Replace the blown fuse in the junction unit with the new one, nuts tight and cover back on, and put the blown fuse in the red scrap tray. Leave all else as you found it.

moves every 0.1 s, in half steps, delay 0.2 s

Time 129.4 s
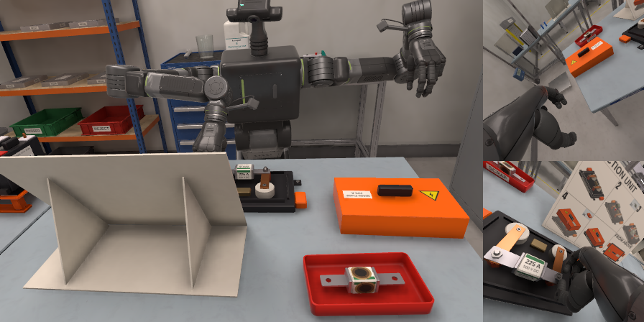C528 R479604432500600500471500404006t517532607i518562608m507543573r490540564l479539558e410548482 L624568475500600500501500600058t515490624i524417625m507417625r490459566l479461559e652570552

R511498526t506502499r500501501
R473500528t502501499
R455498509t500500499m500500501
R457500488t499500500
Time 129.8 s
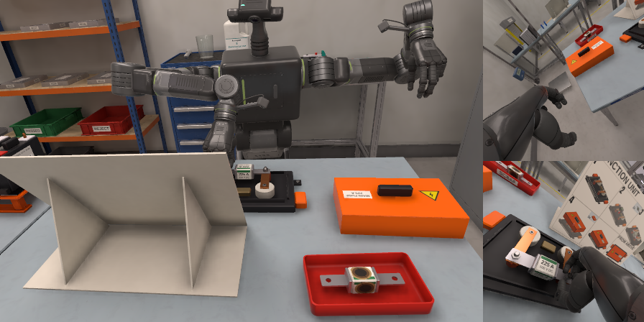C528 R484604435500600500472500404006t518532607i518562608m507543573r490540566l478539559e415546479 L625569474499600500501500600058t515490624i524417625m507417625r490459566l479461559e652570552

R489498476
R525498473
R543498491
R536498515
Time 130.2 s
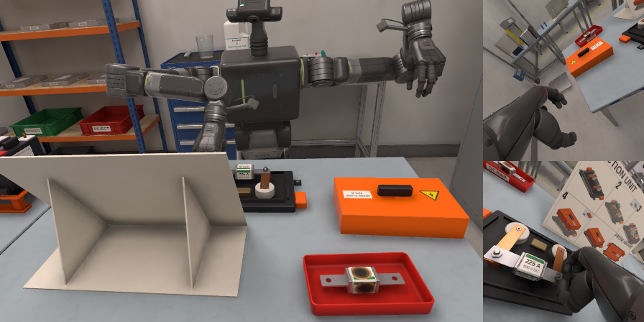C528 R479604433500600500471500404006t517532607i518562608m507543574r490540566l478539559e410548482 L624568475500600500501500600058t515490624i524417625m507417625r490459566l479461559e652570552

R507498527t504503498
R471500528
R455498511
R459500488
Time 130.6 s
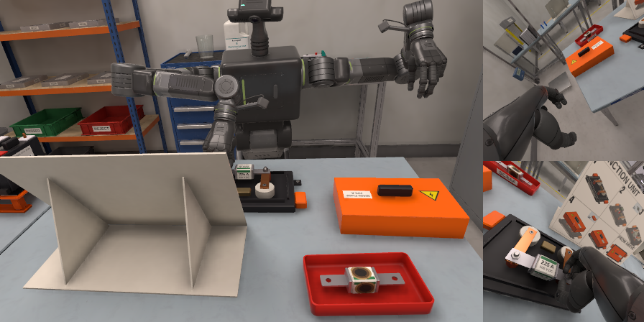C528 R484604435500600500472500404006t518532606i518562608m507543574r490540566l478539559e415547479 L625569474499600500501500600058t515490624i524417625m507417625r490459566l479461559e652570552

R489498474
R525498471t500500501
R543500491
R538498515
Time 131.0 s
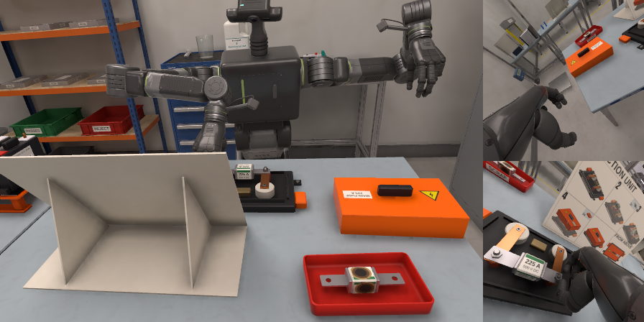C528 R479604433500600500471500404006t517532606i518562608m507543574r490540566l478539559e410548482 L624568475500600500501500600058t515490624i524417625m507417625r490459566l479461559e652570552

R509498527t505503498
R473500528
R453498511t500500499e465494527
R457500488t499500500e477496519
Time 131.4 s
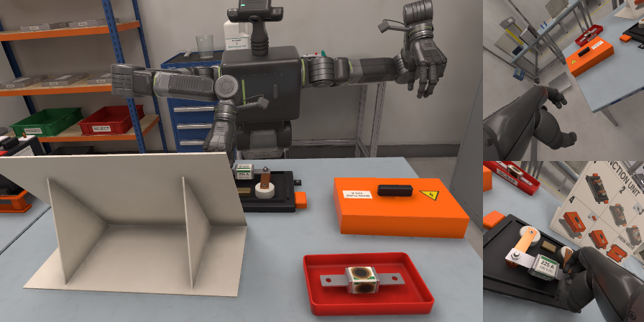C528 R484604435500600500472500404005t518533606i518562608m507543574r490540566l478539559e415547478 L625569474499600500501500600058t515490624i524417625m507417625r490459566l479461559e652570552

R489498476e505500497
R527500472
R543500491
R536496515t503501500
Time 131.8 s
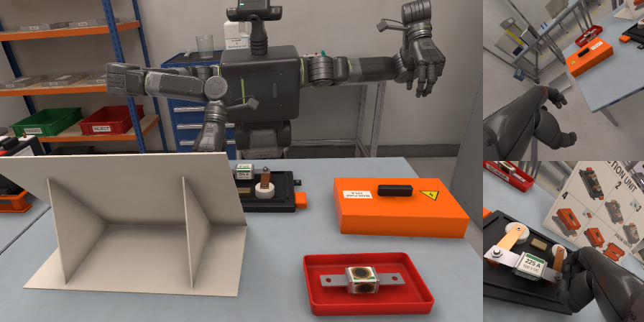C528 R479605433500600500471500404005t517532606i518562608m507543574r490540566l478539559e410547482 L624568475500600500501500600058t515490624i524417625m507417625r490459566l479461559e652570552

R507498525t505502499
R473498528
R455498511
R459500488t499500500
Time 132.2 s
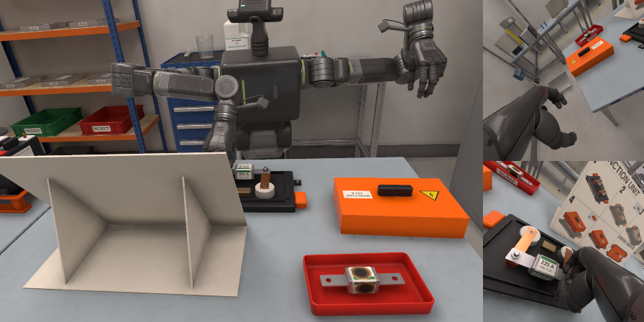C528 R484605435500600500472500404006t518532606i518562608m507543574r490540566l478539559e415547479 L625569474499600500501500600058t515490624i524417625m507417625r490459566l479461559e652570552

R477498478
R492498481
hold
hold
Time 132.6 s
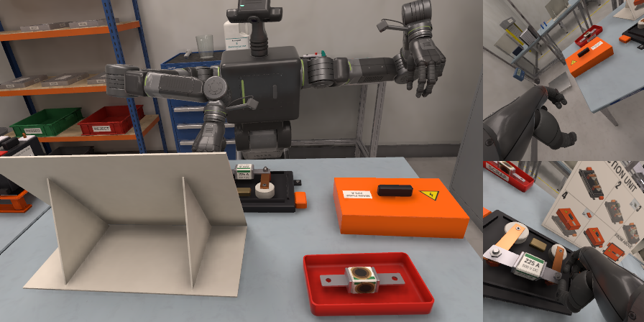C528 R478604433500600500471500404005t517532606i518562608m507543574r490540566l478539559e410548482 L624568475500600500501500600058t515490624i524417625m507417625r490459566l479461559e652570552

hold
R519498494t501500500
R539498492
R542498508
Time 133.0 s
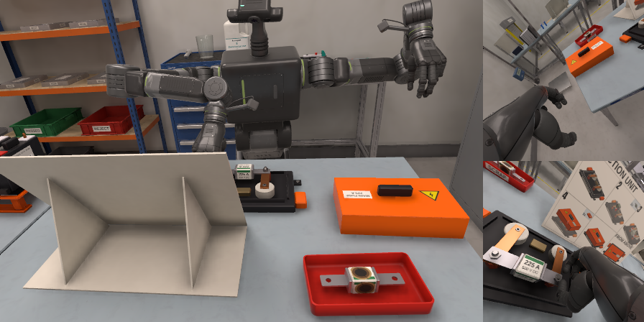C528 R478604432500600500471500404005t517532606i518562608m507543574r490540566l478539559e410548482 L624568474500600500501500600058t515490624i524417625m507417625r490459566l479461559e652570552

R529498523t506502499
R493500528
R462498522t501501500
R453498497t499500500
